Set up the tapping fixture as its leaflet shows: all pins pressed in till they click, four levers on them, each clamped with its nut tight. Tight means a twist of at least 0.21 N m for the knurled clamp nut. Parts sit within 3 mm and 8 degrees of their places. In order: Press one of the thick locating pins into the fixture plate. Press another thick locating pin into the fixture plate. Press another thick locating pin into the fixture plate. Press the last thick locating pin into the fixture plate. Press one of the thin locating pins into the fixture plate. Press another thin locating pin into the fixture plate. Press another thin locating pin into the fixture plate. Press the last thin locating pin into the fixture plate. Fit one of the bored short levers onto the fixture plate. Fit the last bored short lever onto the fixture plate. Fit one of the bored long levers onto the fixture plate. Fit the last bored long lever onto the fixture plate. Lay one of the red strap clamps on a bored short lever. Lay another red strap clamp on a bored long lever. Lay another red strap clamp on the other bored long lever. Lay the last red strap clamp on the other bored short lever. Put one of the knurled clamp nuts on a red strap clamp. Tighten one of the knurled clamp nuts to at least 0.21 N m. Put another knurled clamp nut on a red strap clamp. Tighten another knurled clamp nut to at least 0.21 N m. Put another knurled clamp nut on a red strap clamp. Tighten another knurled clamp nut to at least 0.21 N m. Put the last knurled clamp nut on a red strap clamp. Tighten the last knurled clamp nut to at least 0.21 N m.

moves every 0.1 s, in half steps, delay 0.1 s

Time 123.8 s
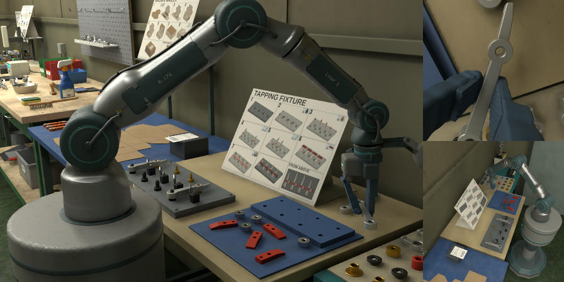C515 R593623526506600500600494503014e513503517

R422486502501406502500
R422488524501406502500
R422488540500406500500
R422486549500406500500
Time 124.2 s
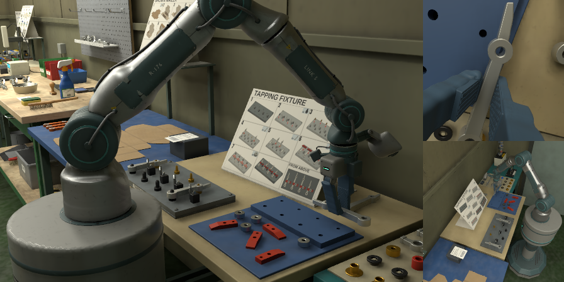C515 R577621527504600504575494566014e505493515

R423486551501406502500
R422488549501406502500
R422488549501406502500
R422486549501406502500
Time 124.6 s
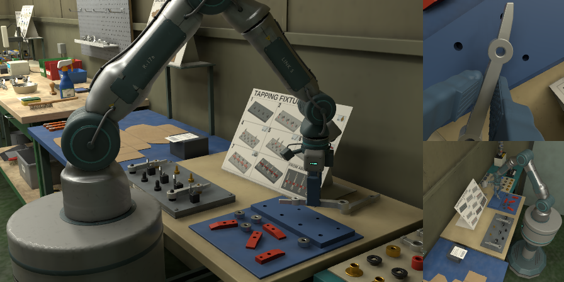C515 R561619538502600505516494599014e497486520

R423486551499406503500
R424488550499406503500
R424488550501406502500
R422488549501406502500
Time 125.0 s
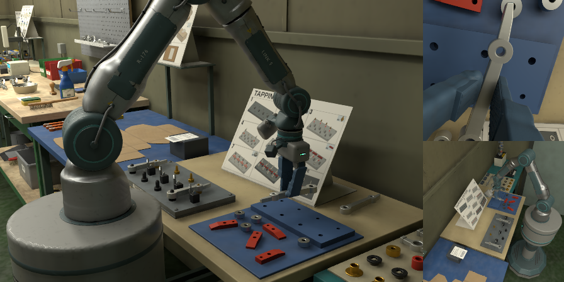C515 R545617548498600504449495586014e489480525

R422486549501406502500
R423488551499406503500
R424488550499406503500
R424488550501406502500
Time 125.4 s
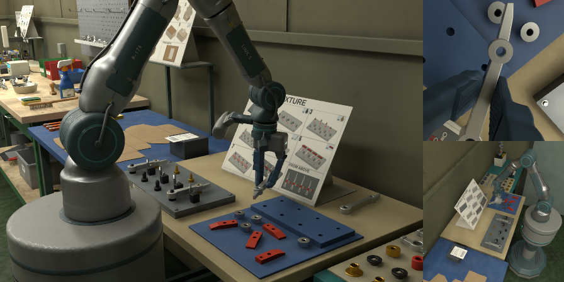C515 R530615559495600501406495534014e480476530

R424488548501406502500
R424488548501406502500
R424488548501406502500
R424490548501406502500
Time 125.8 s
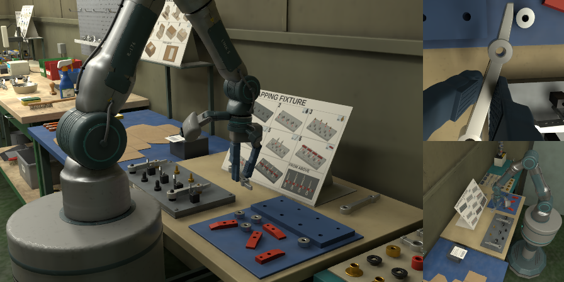C515 R514613569495600498406494466014e471473535

R424492550501406502500
R424494550501406502500
R425494547500406500500
R425496547500406500500
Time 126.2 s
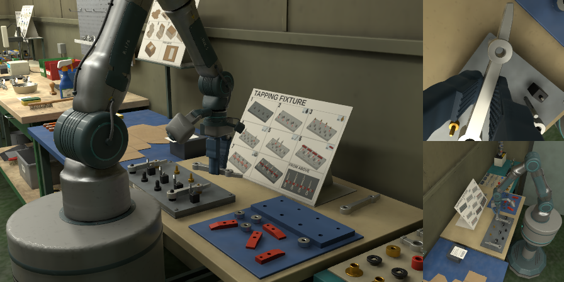C515 R498612580497600495449494414014e463471540

R424496548501406502500
R425496547501408502500
R429496545501412502500
R439496538501424502500
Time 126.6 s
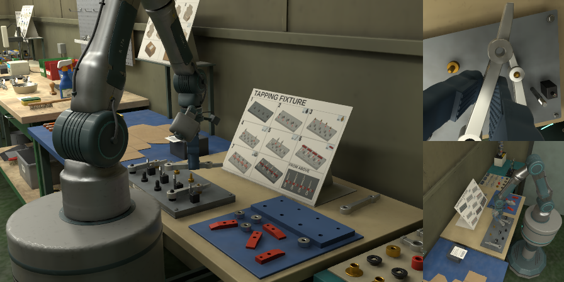C515 R482612590502600494515493401014e454471544

R451498532501438502500
R468506521501458502500
R480512510501476502500
R492510502503490501500
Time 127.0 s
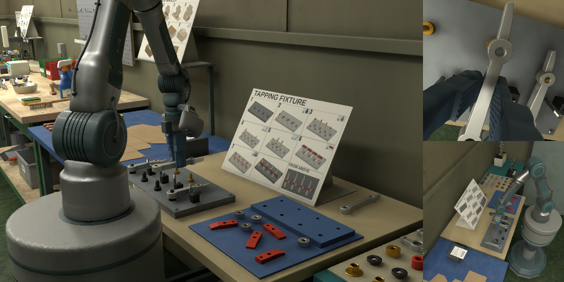C515 R473613596503600494553493415014e449471548

hold
hold
R499496498
hold
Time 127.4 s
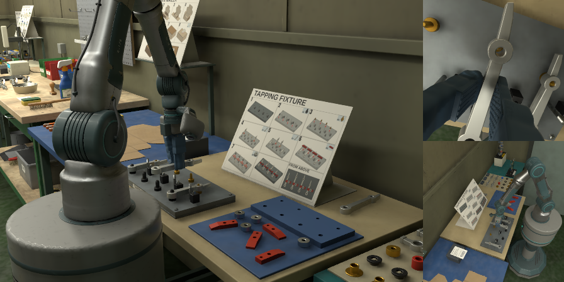C515 R473614596503600495555494417014e449472549

hold
R500498496
R502498495
hold
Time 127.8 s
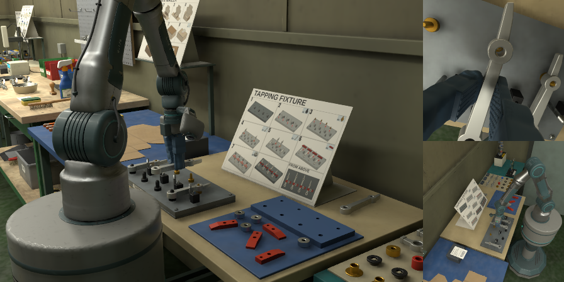C515 R473614596503600495555494417014e449472549

R501496497
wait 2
R501512493
R502526490500498500500
R501530493
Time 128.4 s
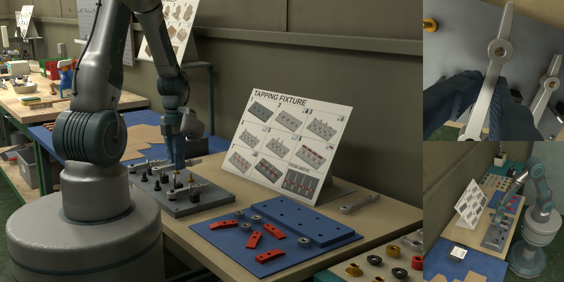C515 R473615596503600495555494417014e449472549

R500526496
R498522496
R498522496
R501520497
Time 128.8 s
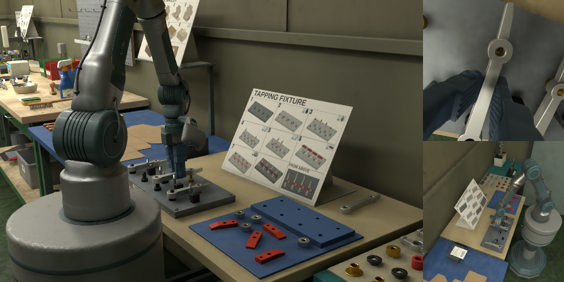C515 R473621596503600495556494417014e452475554

R501518497
hold
hold
R500500496500500500514
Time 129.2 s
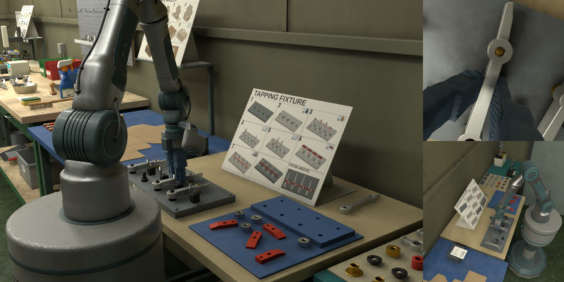C515 R473625596503600495556494417014e453477557

hold
hold
hold
R499498498
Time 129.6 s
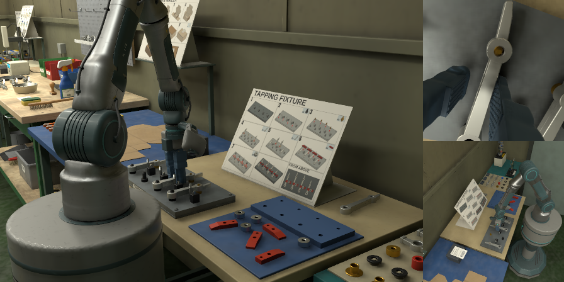C515 R473625595503600495556494417028e453477557

hold
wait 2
R501482497
R503464496500500500503
R502444495500502500500
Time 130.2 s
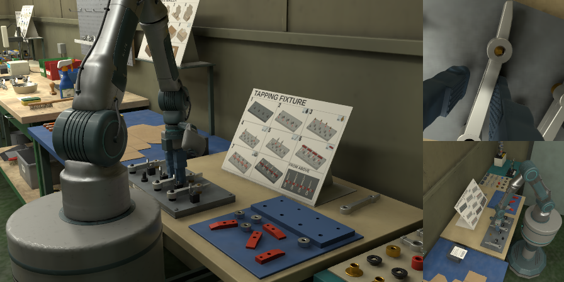C515 R473624595503600495556494417028e453476556

R504434494500508500500
R515448490500530500500
R526474485500554500500
R536494479500574500500
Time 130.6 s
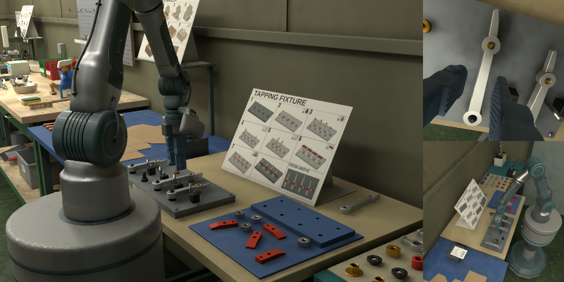C515 R475613594503600495548494412031e450471547

R541498475500586500500
R544498473500590500500
R543498474500590500500
R543498474497592499500
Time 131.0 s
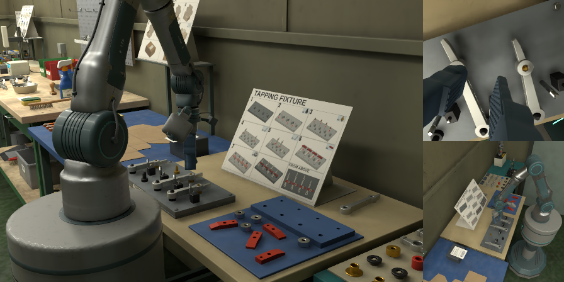C515 R483612590499600494491494401031e454471545

R543500474497592499500
R545500475500590500500
R543502474502590499500
R543500474499592498500
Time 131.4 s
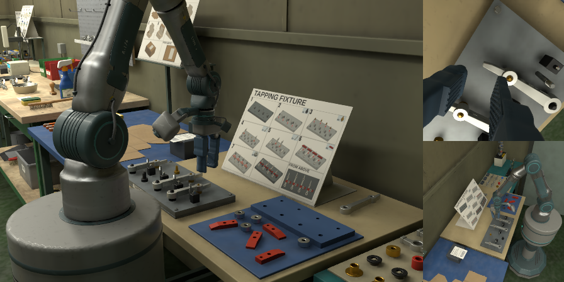C515 R492613585496600495431494428031e460472543

R543500474499592498500
R544500475500590500500
R544502475500590500500
R544502475499590498500
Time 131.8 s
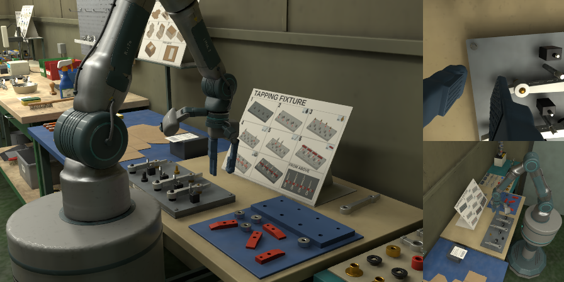C515 R503613579493600499400493495031e467473539

R544502475499590498500
R543500474501592497500
R544500475501592497500
R542500476499590498500
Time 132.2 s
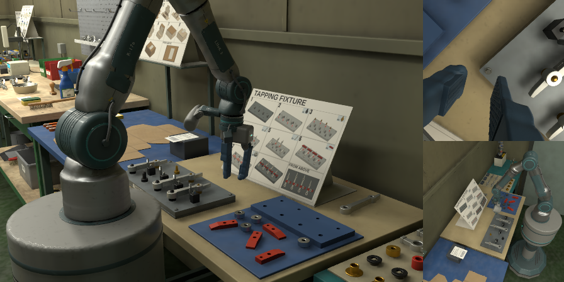C515 R511614575494600503414494551031e470473537

R542500476499590498500
R544502475499590498500
R543502474499592498500
R544502475499592498500
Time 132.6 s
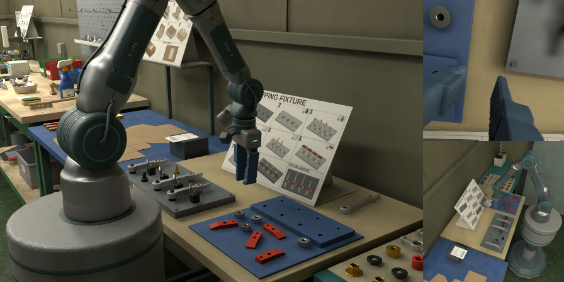C515 R520615570497600505464494593031e474474534

R544500475501590497500
R542500476499590498500
R541500475499592498500
R542500476499592498500
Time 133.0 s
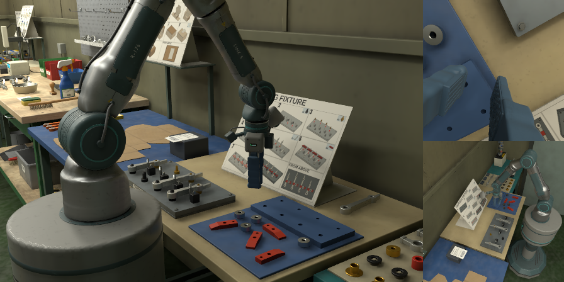C515 R530615565501600506530495595031e478476532

R544500475499590498500
R542500476499590498500
R544502475499592498500
R542502476497592499500
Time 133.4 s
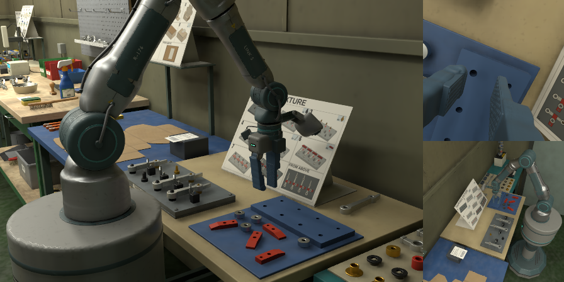C515 R539616560504600504583495556031e482478531

R544500475497592499500
R542500476499590498500
R542500476499590498500
R542500476499592498500
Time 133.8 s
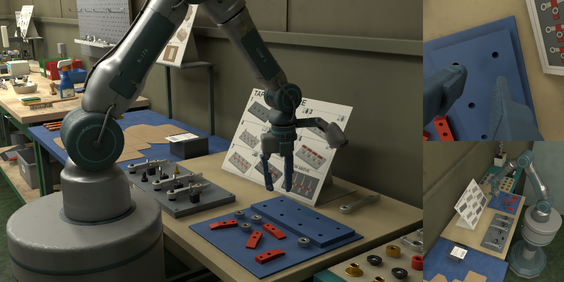C515 R549617555505600500600495493031e487481530

R546502476497590499500
R560502467498582501500
R577504461500570500500
R593504462499544498500
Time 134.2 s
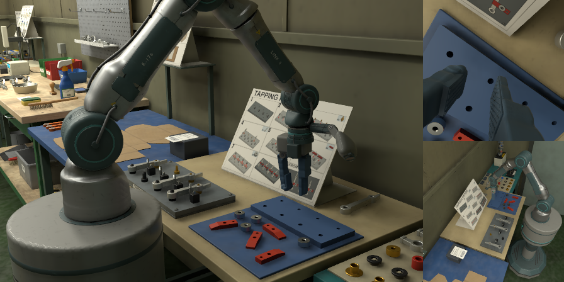C515 R559617549503600497575495434031e494485528

R601506473
R605506503499502498500
R601506531
R597504554
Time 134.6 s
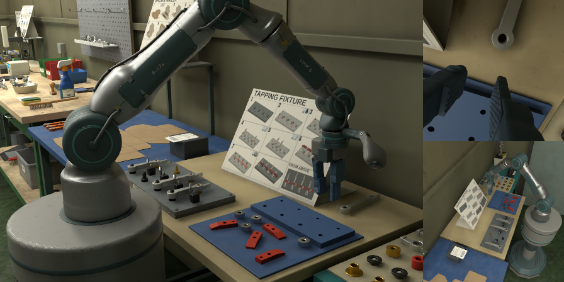C515 R580619544503600496560495420031e506496526

R588504558
R553502538
R516498514
hold
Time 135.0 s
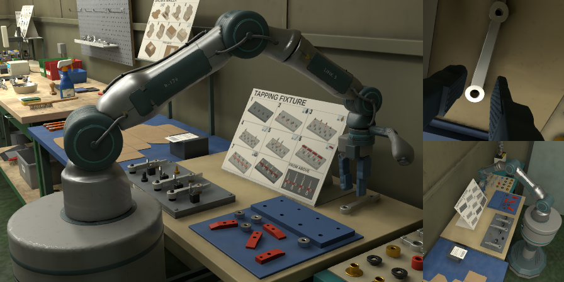C515 R598621554502600496561495421031e515511532

hold
hold
hold
R497498504
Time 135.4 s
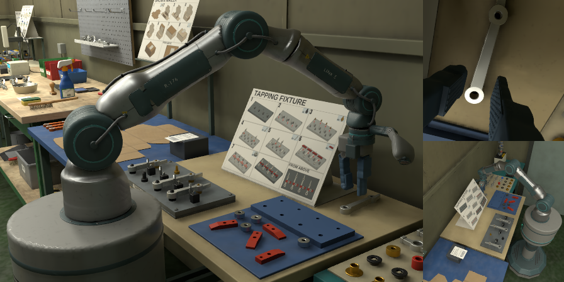C515 R598620554503600496561495421031e515510531

hold
hold
hold
R519500515
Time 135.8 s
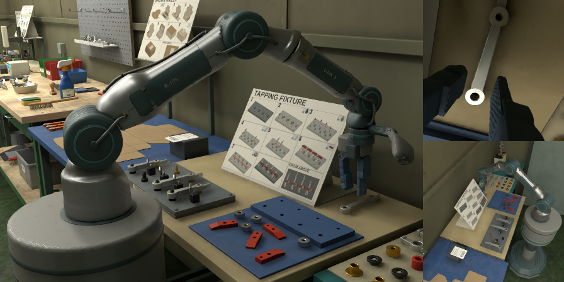C515 R598620554503600496561495421031e515511532

R539504527
R539512527
R524516517
R508508507
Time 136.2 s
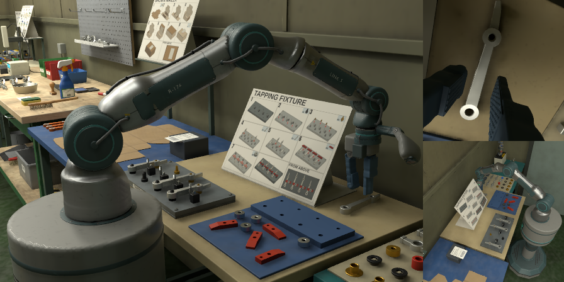C515 R604622558503600496561495421031e519518534

hold
hold
hold
hold
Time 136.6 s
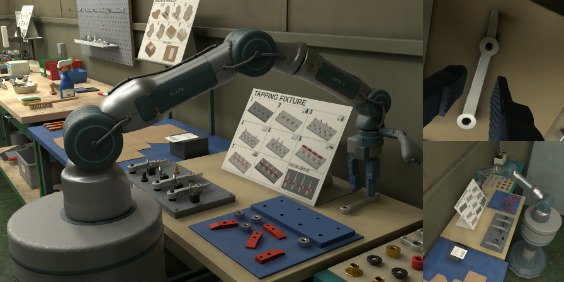C515 R606623559503600496561495421031e520521535

hold
hold
R496496497
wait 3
R496504500
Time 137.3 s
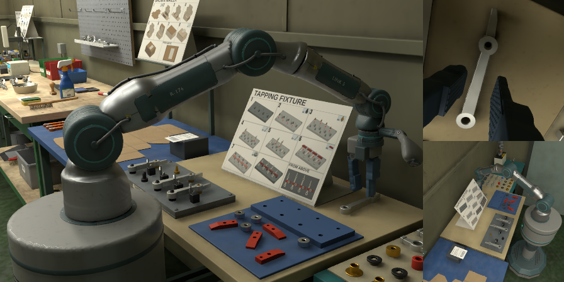C515 R606623559503600496561495421031e520521534

R496514500
R496528500
R496536500
R496532500
